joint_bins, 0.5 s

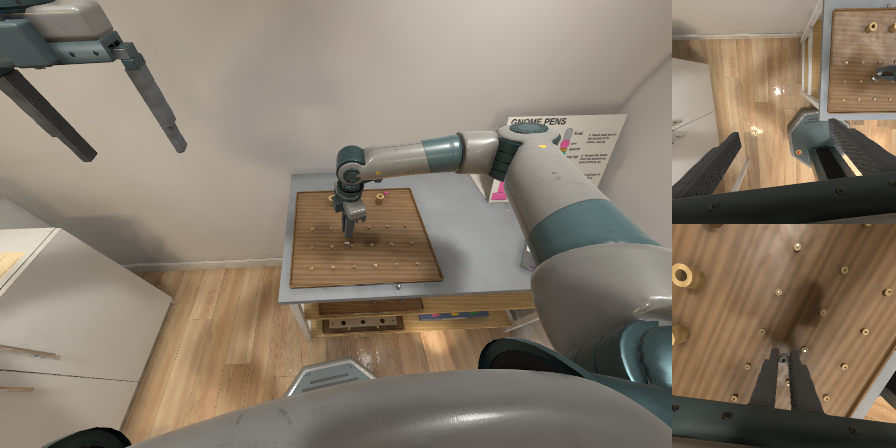R joints 81 33 -98 110 -101 81 -20, 545 -126 872, 0 0 -100, -99 -14 0, 15. L joints 114 47 -80 110 -64 109 -111, 504 252 1249, 0 0 -100, 0 -100 0, 128. Torso joints 739. Base. Camera 131 -12 1457, 61 -11 -79, -18 -98 0

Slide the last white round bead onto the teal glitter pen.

137 186 128 155 135 128 95 24 127 128 128 128 127 128 128 255 129 128 128 128
